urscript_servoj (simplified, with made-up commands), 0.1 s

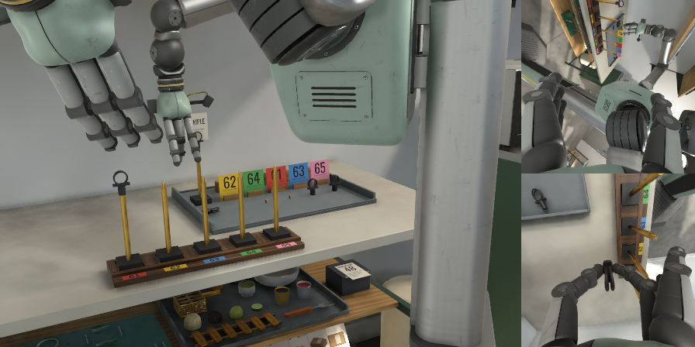R joints 110 49 -119 106 -74 12 13, 501 -281 239, -4 3 -100, -67 74 5, 11, tips 0 -15 145, 23 90 140, 0 13 147, -23 83 143. L joints 56 143 -61 129 -40 85 -131, 206 367 495, 11 -88 -47, 24 -44 87, 126, tips 0 76 145, 23 -74 147, 0 -74 147, -23 -74 147. Torso joints 893. Base. Camera -89 827 527, 32 -91 -27, -95 -32 -3
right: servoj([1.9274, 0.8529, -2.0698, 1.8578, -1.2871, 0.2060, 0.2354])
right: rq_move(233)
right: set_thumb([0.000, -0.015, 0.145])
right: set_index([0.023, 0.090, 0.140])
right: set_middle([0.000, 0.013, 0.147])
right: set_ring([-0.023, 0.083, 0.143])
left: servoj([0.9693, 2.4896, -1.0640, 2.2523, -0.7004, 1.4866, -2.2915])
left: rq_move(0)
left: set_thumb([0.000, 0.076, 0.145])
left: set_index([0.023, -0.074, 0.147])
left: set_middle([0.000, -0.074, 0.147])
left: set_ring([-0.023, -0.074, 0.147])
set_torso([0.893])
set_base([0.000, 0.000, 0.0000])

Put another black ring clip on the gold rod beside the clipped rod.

right: servoj([1.9011, 0.7789, -2.0388, 1.8939, -1.2679, 0.1973, 0.3483])
right: rq_move(255)
right: set_thumb([0.000, -0.010, 0.143])
right: set_index([0.023, 0.090, 0.139])
right: set_middle([0.000, 0.005, 0.143])
left: servoj([0.9638, 2.4861, -1.0760, 2.2546, -0.6983, 1.4755, -2.3030])
set_torso([0.898])
set_base([0.000, 0.000, 0.0001])
